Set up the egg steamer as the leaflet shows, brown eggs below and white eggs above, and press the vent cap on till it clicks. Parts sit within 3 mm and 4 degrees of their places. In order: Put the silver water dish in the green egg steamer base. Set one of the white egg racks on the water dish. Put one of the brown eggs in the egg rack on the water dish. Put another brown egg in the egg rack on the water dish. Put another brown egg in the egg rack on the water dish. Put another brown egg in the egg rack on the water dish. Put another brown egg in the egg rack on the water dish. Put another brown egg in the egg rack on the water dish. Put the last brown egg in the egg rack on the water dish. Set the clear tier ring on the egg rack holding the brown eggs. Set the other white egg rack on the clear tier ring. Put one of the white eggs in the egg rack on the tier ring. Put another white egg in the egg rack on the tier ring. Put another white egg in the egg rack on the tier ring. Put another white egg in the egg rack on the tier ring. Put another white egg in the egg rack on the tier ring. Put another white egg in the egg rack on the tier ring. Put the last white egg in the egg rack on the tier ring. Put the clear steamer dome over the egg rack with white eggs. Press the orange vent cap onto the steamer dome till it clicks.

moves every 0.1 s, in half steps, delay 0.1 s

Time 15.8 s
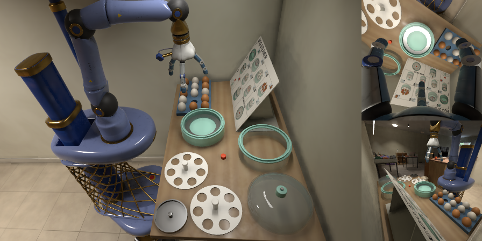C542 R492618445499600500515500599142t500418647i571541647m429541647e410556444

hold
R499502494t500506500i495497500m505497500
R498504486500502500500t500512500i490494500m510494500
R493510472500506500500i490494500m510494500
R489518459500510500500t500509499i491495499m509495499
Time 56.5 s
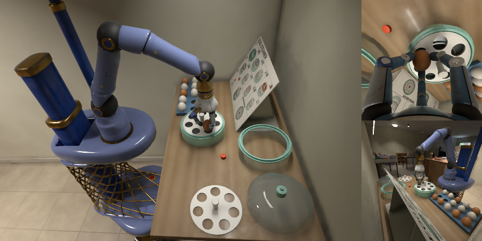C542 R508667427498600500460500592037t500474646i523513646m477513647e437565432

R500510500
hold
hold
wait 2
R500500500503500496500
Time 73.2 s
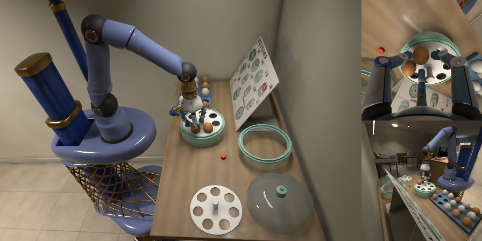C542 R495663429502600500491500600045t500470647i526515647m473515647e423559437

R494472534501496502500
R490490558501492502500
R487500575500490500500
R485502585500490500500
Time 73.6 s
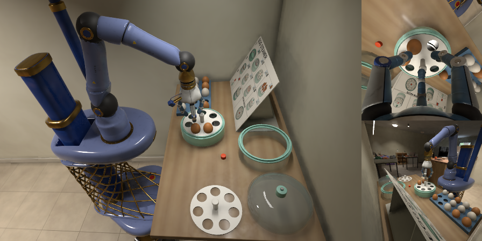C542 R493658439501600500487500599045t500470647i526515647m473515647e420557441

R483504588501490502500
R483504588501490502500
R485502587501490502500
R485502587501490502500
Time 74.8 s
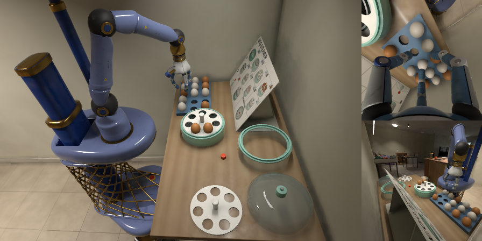C542 R483660498499600500464500593045t500470647i526515647m473515647e428560453

R491518555500494500500
R494530534502496499500
R495536518
R495536509
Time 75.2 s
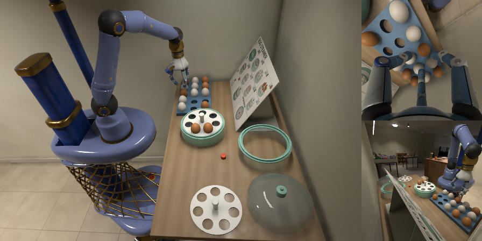C542 R481664509499600499461500592045t500470647i526515647m473515647e433563456

R499528503
R500520500
R500510500
hold
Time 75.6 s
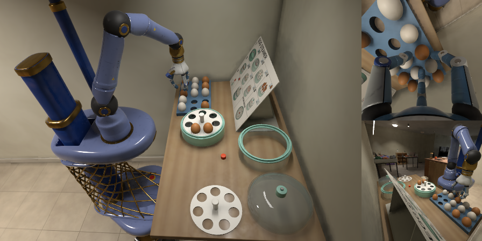C542 R481671510499600500461500592045t500470647i526515647m473515647e436565458

hold
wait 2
R500506500
R501514502
R501520502
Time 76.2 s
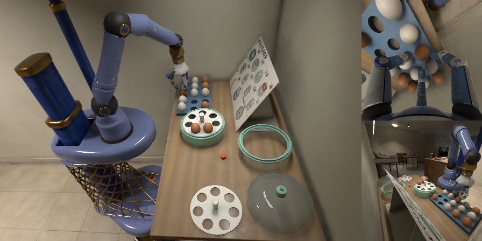C542 R481672510500600500461500592045t500470647i526515647m473515647e437565458

R501524502
R501526502
R500528500
R499524498
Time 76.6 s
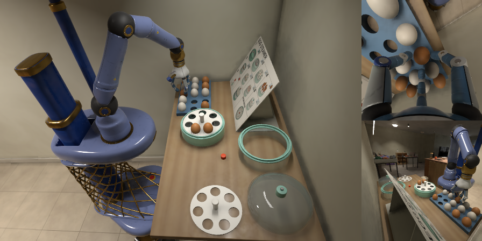C542 R481678510499600500460500592045t500470647i526515647m473515647e440567460

R497516499
R498508501
hold
R500500500
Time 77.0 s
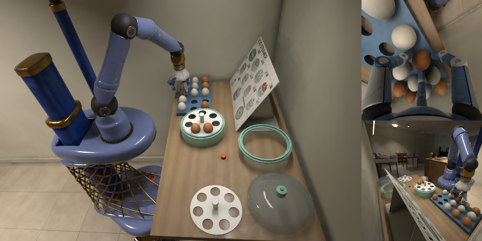C542 R481681510500600500461500592045t500470647i526515647m473515647e441568461

R500500500
Rt500503500i497498500m503498500
Rt500505500i495497500m505497500
Rm505497500
Rt500499500i495497500m506497500
Rt500502499i497499499m503499499
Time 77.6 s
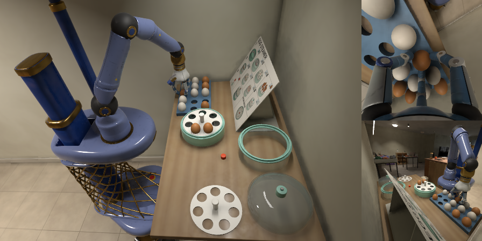C542 R481681510500600500461500592039t500471647i523513648m477513648e441568461

Rt500506498i493496497m506497497
Rt500509497i490495495m509495495
Rm509495496
hold
R500498500i492495497
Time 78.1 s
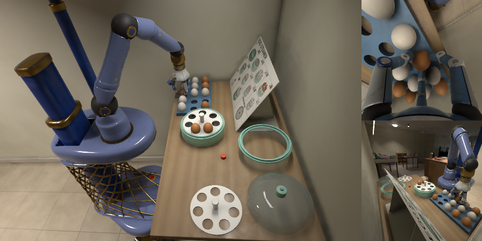C542 R481681510500600500461500592036t500473646i522513646m477513646e441568461

R500490500t500507498
R500480500i492494497
R501464497
R501450497
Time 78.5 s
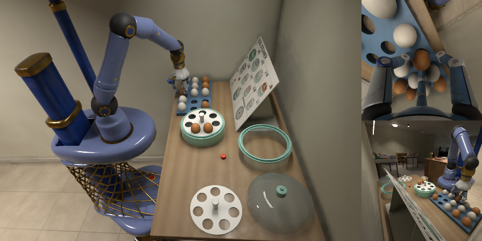C542 R481678510500600500460500592037t500473646i523513647m478513646e440567460

R502440499
R503436501
R501438502
R501440497
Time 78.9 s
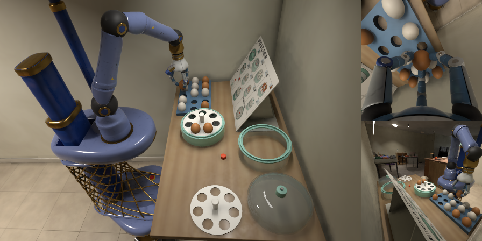C542 R481665510500600500461500592037t500473646i523513647m478513646e434563457

R501444488499496503500
R500450473499492503500
R503466447500482500500
R506482426500470500500
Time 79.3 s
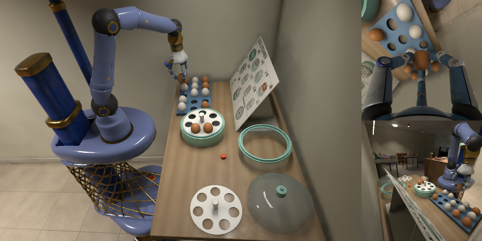C542 R481653506499600500456500590036t500473646i523513647m478513646e428561454

R508490412500466500500
R507494405498466501500
R508498403498464501500m507494497
R509500404498464501500
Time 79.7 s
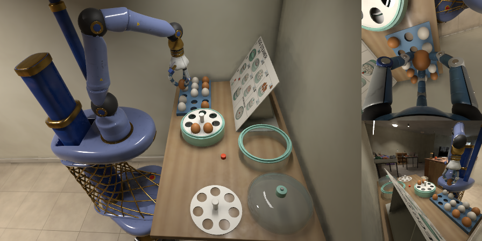C542 R483651484499600500432499573036t500473646i523513647m478513646e418557447

R508500403498466501500
R508498403497466499500
R508500403499464498500
R508500401500464500500
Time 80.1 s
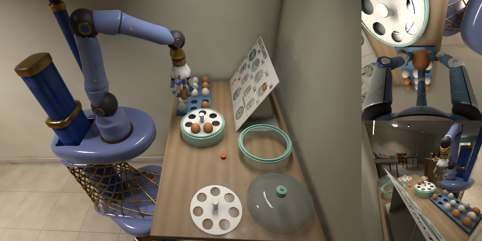C542 R485651465500600500417500556036t500473647i522513647m477512646e413556445

R507498405498468501500
R508498416498470501500
R507506437497476499500
R504516454497482499500
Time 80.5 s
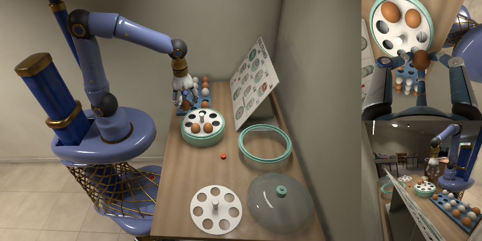C542 R487651445499600500406499534036t500473647i522513647m477512646e412556443

R501526475
R499534489
R498538496
R500538500
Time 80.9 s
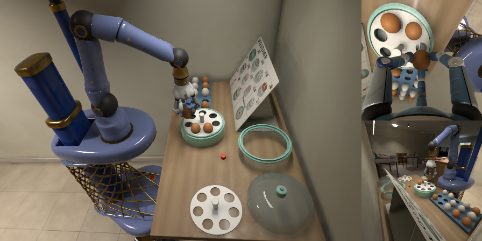C542 R487658440499600499404500529036t500473647i522513647m477512646e415556441

R501538502
R501534502
R501528502
R498520501
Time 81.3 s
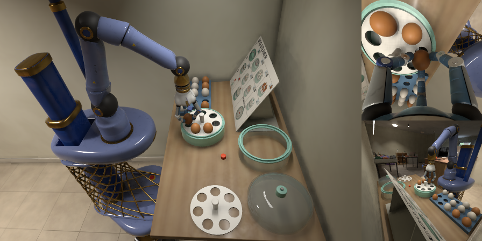C542 R487666440499600499404500529036t500473647i522512647m477512646e420557440

R498510501
R500502500
hold
hold
hold
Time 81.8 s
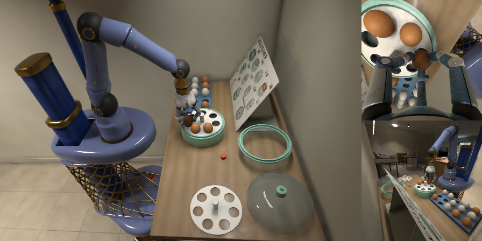C542 R487668440499600499404500529036t500473647i522512647m477512646e421558439

R500500500t500508497i492494496m508496497
R500504500499500498500
R500506500
R500506500499500498500
R500504500
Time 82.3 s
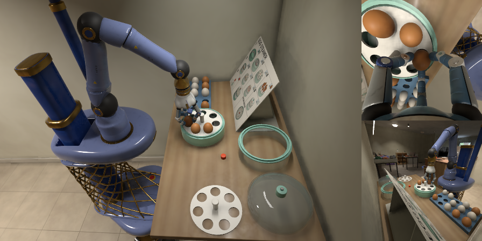C542 R487669440500600499404501529036t500473646i522513646m478513646e421558439

R499504498
hold
R500502500
R500502500
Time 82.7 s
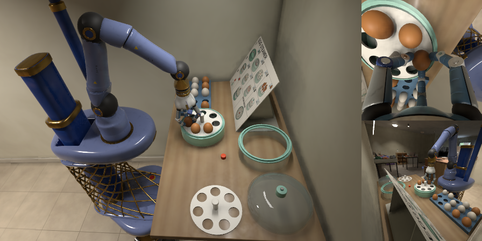C542 R487670440501600498404501529036t500473646i522513646m478513646e422558439

R500502500
R500502500
R500500500
hold
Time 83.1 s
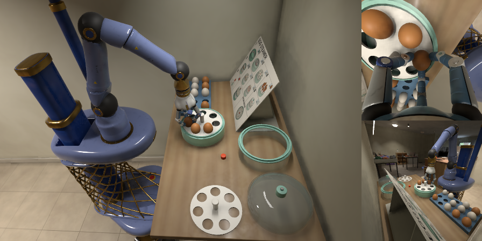C542 R487670440501600498404501529036t500473646i522513646m478513646e422558439

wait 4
Rt500505498i495496498m505497498
Rt500501500i499499500m501499500
Rt500499500i501500500m499500500
Rt500499500i501501500m499501500
Rt500498500i502501500m498501500
Rt500498500i502501500m498501500
Rt500498500
Rt500499500i502501500m498501500
hold
Rm499501500
hold
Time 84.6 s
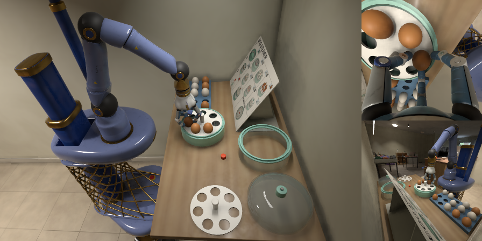C542 R487670440501600498404501529045t500470647i527515647m474515647e422558439

hold
R500492500
R498482501
R498468501
R498456501
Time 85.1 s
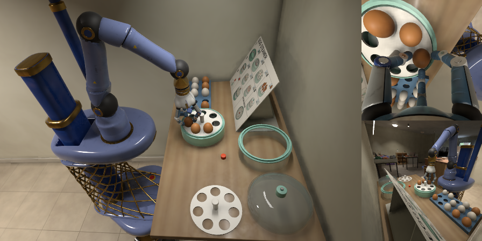C542 R487668440501600498404501529045t500470647i527515647m473515647e421558440

R498454505
R501456515503502501500
R501472539504508500500
R499492563505514502500
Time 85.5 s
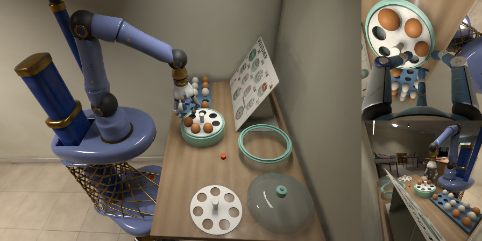C542 R487658443501600499405501530045t500470647i527515647m473515647e415556442

R496500580506516504500
R496504589508518503500
R495506591510520502500
R496504593510518502500
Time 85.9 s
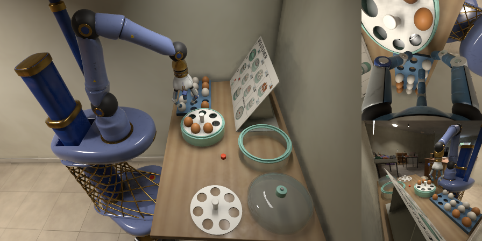C542 R486658464500600505410497544045t500470647i527515647m473515647e416557444

R496502593507518501500
R496502593507520501500
R499502594510518502500
R501502593510518502500
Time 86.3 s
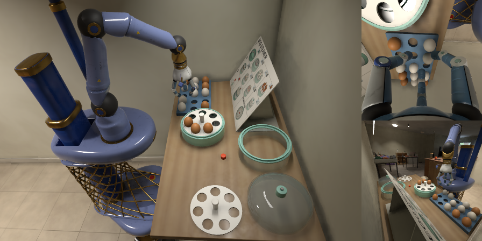C542 R485659485499599510418494556045t500470647i527515647m473515647e421558447

R498502592510520502500
R497502595510520502500
R497502595509518500500
R496504593509518500500
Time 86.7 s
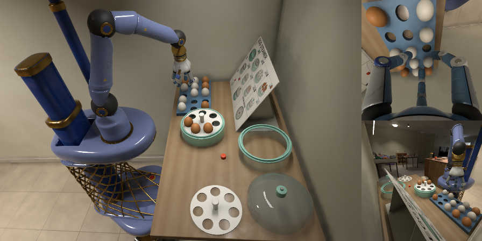C542 R485659503500599515426489566045t500470647i527515647m473515647e426559449

R494504589510518502500
R496504589510518502500
R498502588509518500500
R497502581509518500500
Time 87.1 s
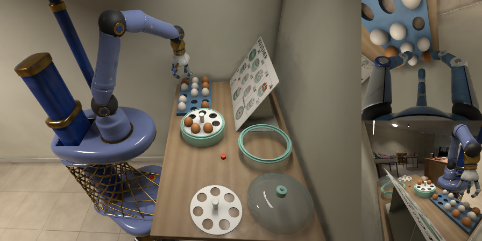C542 R484660523501598521436485575045t500470647i527515647m473515647e433563456

R497510568507516501500
R498522552504512500500
R500530531504506500500
R501534515
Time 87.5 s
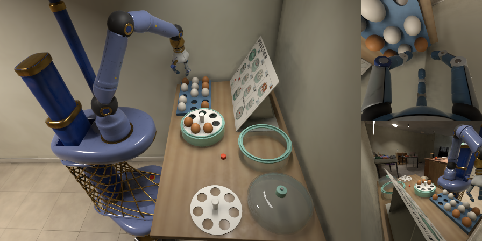C542 R483665538503597525445481581045t500470647i527515647m473515647e438567464

R500528504
R500520500
R500510500
hold
